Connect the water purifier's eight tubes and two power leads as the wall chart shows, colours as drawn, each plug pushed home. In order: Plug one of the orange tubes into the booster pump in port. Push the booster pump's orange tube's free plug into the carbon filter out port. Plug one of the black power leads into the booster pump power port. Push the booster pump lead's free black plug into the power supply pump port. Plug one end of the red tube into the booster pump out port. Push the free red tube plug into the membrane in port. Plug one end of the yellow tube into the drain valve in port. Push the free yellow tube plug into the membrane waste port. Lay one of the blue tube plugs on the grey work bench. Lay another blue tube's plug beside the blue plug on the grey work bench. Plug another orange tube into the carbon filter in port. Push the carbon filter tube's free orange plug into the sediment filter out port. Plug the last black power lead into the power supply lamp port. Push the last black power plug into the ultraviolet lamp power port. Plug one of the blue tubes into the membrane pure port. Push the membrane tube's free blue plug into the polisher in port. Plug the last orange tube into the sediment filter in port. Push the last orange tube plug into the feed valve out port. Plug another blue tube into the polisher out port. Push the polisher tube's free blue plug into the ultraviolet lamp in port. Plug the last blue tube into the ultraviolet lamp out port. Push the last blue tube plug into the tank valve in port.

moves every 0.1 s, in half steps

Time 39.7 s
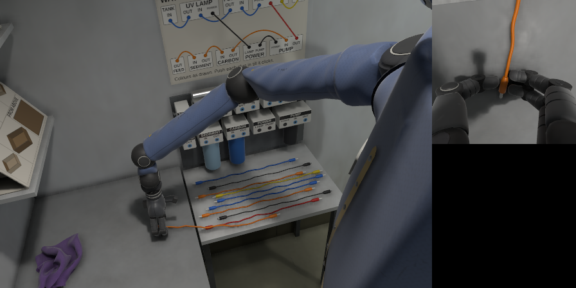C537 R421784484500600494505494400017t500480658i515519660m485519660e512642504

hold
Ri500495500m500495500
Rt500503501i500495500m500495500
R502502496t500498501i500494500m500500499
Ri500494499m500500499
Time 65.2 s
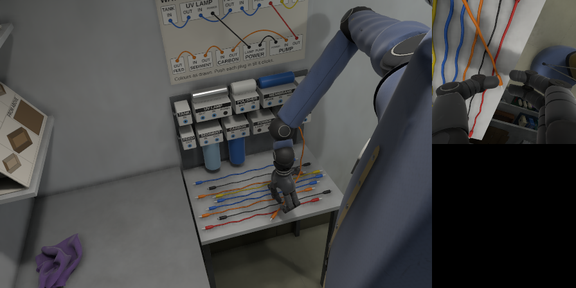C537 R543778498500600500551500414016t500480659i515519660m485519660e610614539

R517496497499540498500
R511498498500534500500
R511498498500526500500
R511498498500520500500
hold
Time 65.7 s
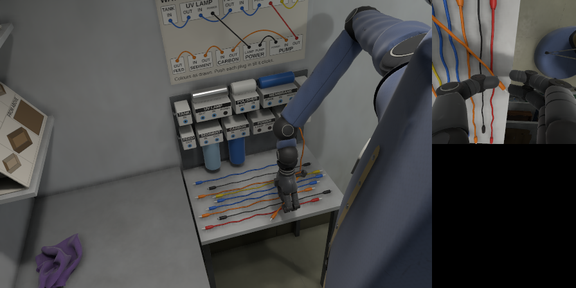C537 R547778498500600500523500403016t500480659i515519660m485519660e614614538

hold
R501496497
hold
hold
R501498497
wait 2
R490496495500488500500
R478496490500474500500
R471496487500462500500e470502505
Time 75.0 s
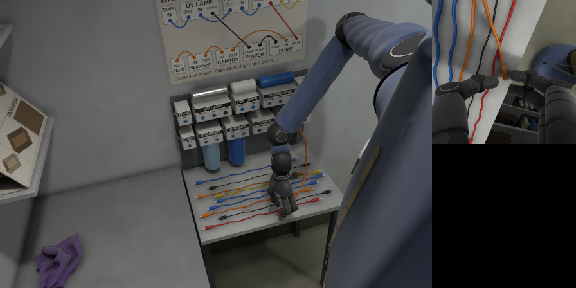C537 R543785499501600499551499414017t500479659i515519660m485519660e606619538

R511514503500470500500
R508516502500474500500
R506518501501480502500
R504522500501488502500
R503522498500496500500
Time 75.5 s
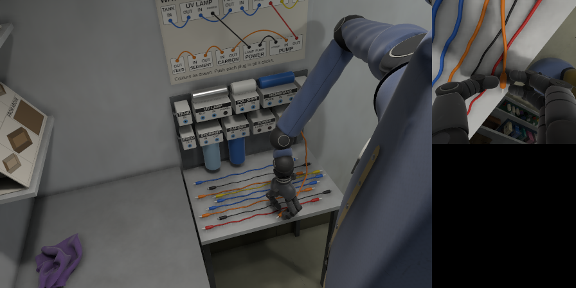C537 R544790500501600499568499427017t500479659i515519660m485519660e605621538

R501514497
R501506497
R502502499
R502500499t500506500i500495500m500495500
Rt500505500
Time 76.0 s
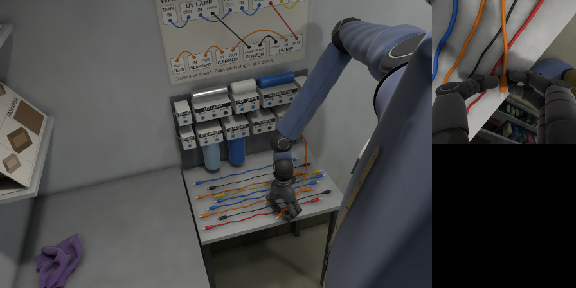C537 R545793500501600499569499427016t500480659i515518660m485519660e604622538

R502500496t500505500i500495500m500495500
Rt500504500i500495500m500495500
Ri500495500m500495500
Rt500498500i500495500m500500499
Ri500495500m500501499
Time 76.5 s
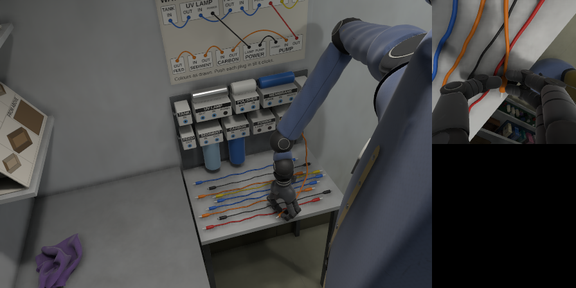C537 R545793500501600499569499427005t500484659i515511661m485513661e604622538

R501502497i500494500
Ri500494499
Rt500500501i500499499
R500502500t500506498i500496497m500495498
Rt500511495i500492495m500491496
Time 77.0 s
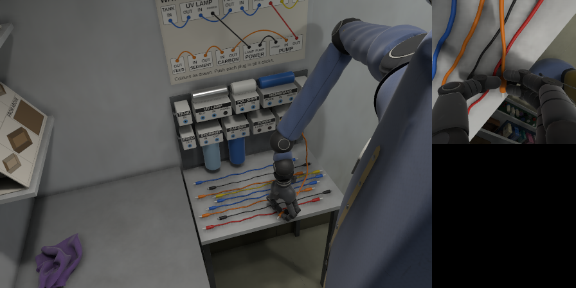C537 R545794500501600499569499427005t500484657i515508660m485514660e604623538

Rt500514493i500488493m500488494
hold
R502502496t500514492i500488493m500489494
Rm500488494
Ri500488493
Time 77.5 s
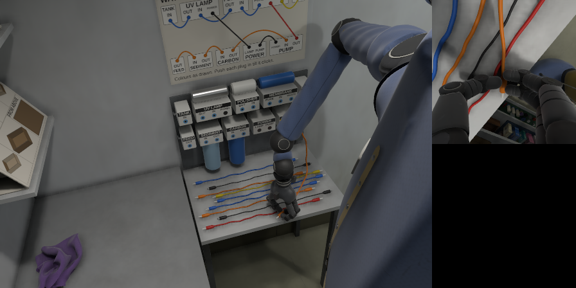C537 R544794500501600499569499427002t500485658i515507660m485513659e604623538

hold
hold
hold
R502482496500502500500
R500458496500508500500
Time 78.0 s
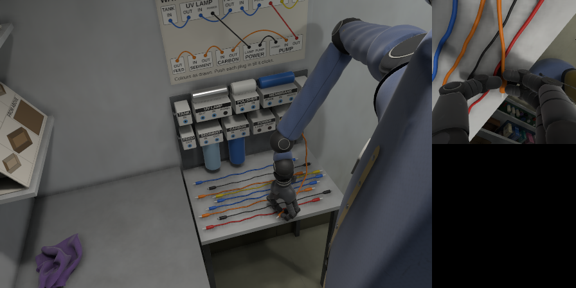C537 R545793499501600499568499427002t500485658i515507660m485512660e605622538

R486434492506524501500
R474416493509538504500
R466404507512552504500
R458398526511566507500e517462504
R453404550506574506500
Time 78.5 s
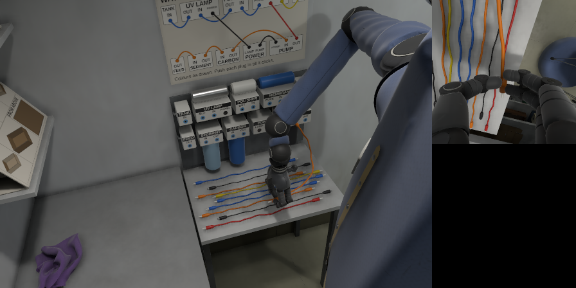C537 R537770502497600508534508406002t500485658i515507660m485512660e611613539

R457412567501580506500
R458420576499582506500
R458424580499584506500
R462428583499584506500
R464434586500582507500e503478501
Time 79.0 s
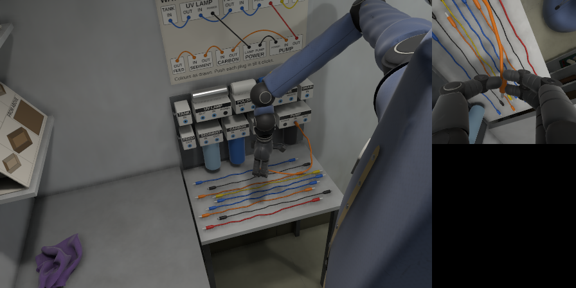C537 R526749523498600509457507410002t500485658i515507660m485512660e617605539

R464444590500582507500e497482502
R465456595499582506500e490488504
R472472595499576506500
R475484593500566504500
R481494580500548504500
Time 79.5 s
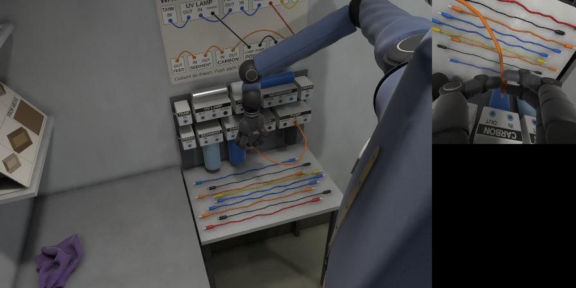C537 R518740549498600508408502462002t500485658i515507660m485512660e615602540

R483500567502530503500
R488504550
R491502534503504501500
R496500517
hold
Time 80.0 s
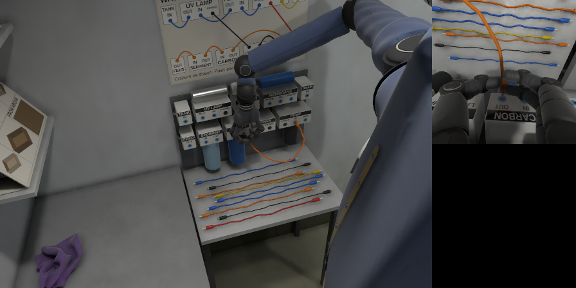C537 R514741562498600509403500476002t500485658i515507660m485512660e611604540

hold
hold
R501496497
hold
hold
R500498500498500501500
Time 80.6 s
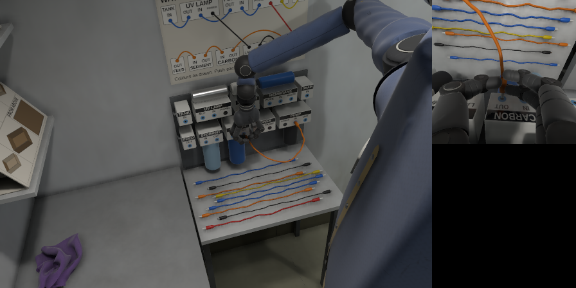C537 R514741562498600509403500475002t500485658i515507660m485512660e611604540

R498498504497502499500
R497498507497502499500
R496498505
R500500504
R499500503
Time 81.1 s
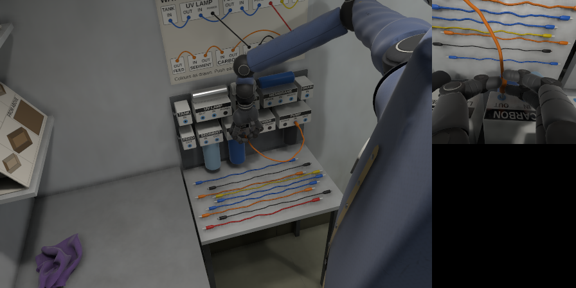C537 R513742564498600508403500476002t500485658i515507660m485512660e609604540

R499500503
R499498503
R499496503
R499494506
R500494507
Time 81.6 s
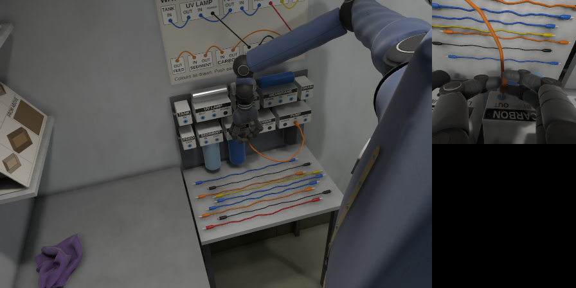C537 R513742565498600507403500476002t500485658i515507660m485512660e609605540

R497496511
R498496515501502502500
R502496499500500500500
R503494498500500500500t500515491i500487492
R502496499
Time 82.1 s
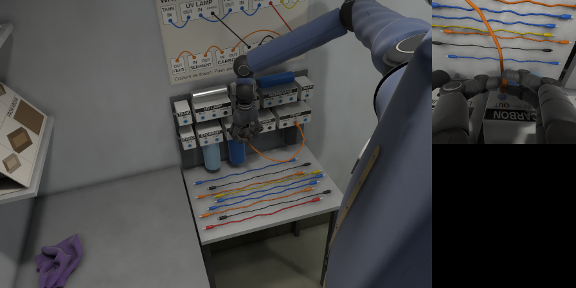C537 R513742565498600508403500476001t500485658i515506660m485512660e609605540

hold
hold
hold
hold
hold
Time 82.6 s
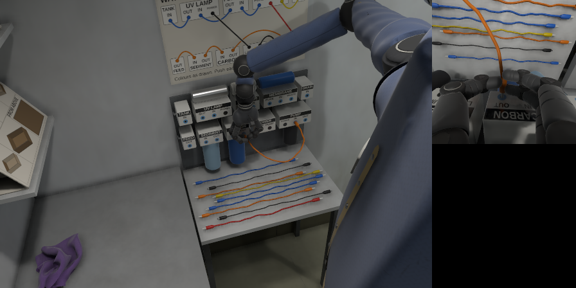C537 R513742565498600507403500476001t500485658i515506660m485512660e609605540

R504496495503500501500
R505496492
R503496493500500500500t500515491i500487492m500487493
hold
hold
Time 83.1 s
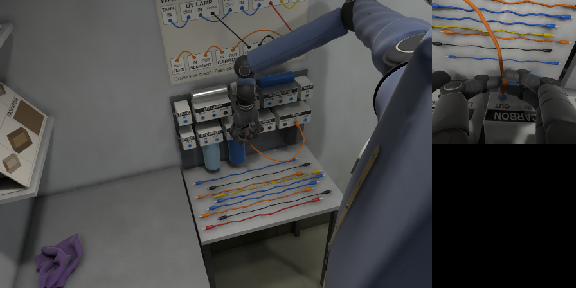C537 R514742564498600508403500476001t500486658i515506661m485513660e610604540

R501492497497500499500
R501488497493500497500
R501488497492500498500
R500492496
R501498497
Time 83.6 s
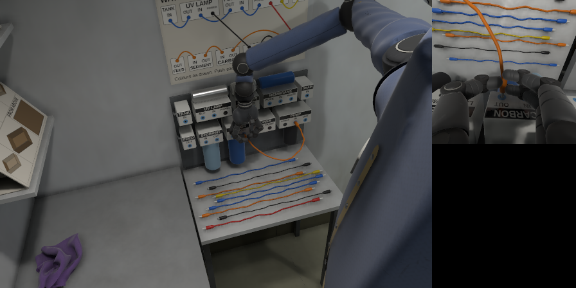C537 R513741564499600504403500476001t500486658i515506661m485513660e609604540

R501500502
R500500504
R499498503
R501496502
R499494503
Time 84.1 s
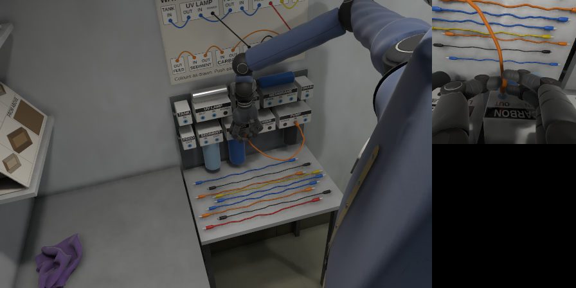C537 R513742565499600504403500476001t500486659i515506661m485513660e608605540

R498494504503500501500
R499494506506500501500
R500496507508500502500
R498496508508500502500
R496494509
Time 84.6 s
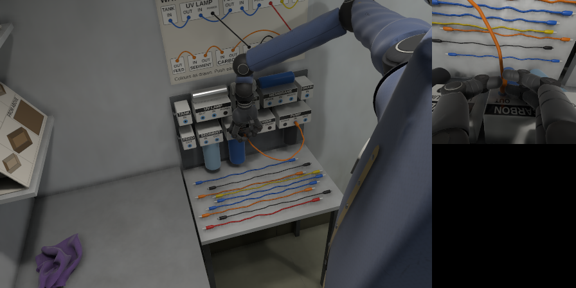C537 R513742567498600508403500476001t500486659i515506661m485513661e609605540

R496494512503500501500
R495494515
R495494515
R496494512
R501496497500500500500
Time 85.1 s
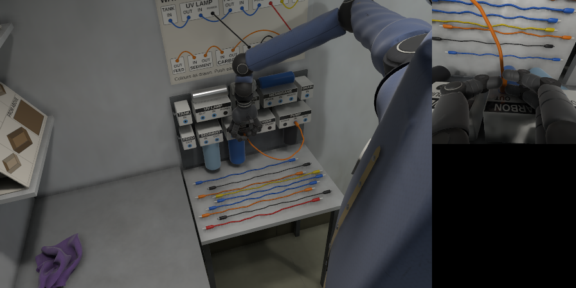C537 R513742569498600509403500476001t500486659i515506661m485513661e608605540

hold
hold
hold
hold
hold
R499494498501500502500m500486493
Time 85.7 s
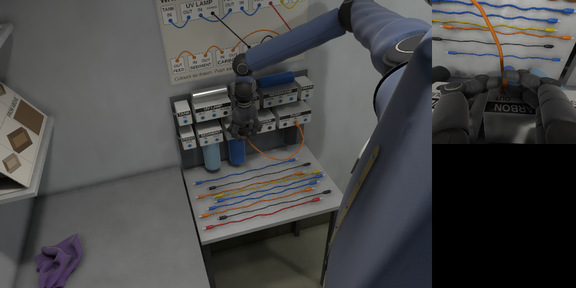C537 R513742569498600509403500476001t500486659i515506661m485513661e608605540

Rt500511493i500493494m500491495
Rt500501498i500504498m500500498
Rt500495500i500510499m500506499
Rt500494500i500511499m500507499
Rt500494501i500510499m500507500
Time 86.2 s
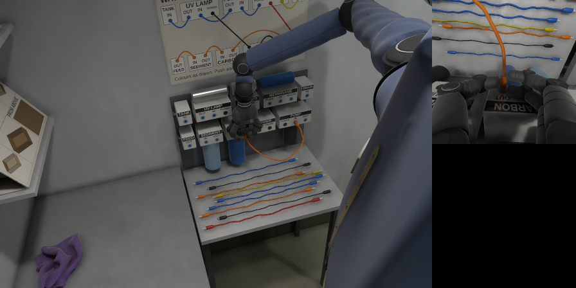C537 R512742569498600509403500476013t500481659i515516660m485517660e609605540

Rt500497500i500505500m500505500
Rt500499500m500504501
R501492494
R503476486
R506460472502498499500i500499500m500499500
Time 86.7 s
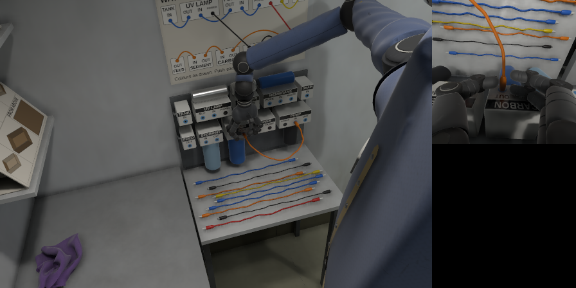C537 R513739567498600509403500476019t500479659i515520660m485522660e610604540

R515464441502488499500m500498500
R517480407498474497500
R504492389497460495500m500498500
R480496385495450496500
R439502406494440494500e432510507
